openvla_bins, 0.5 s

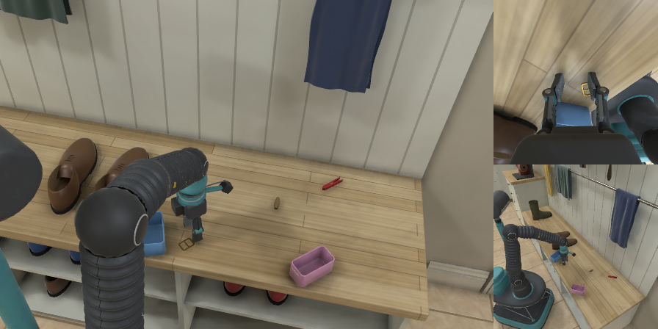R -138 164 1314, -5 70 71, 48 64 -60, 42. Camera 1072, 5 -70 -71

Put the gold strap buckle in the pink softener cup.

124 128 112 129 118 118 111
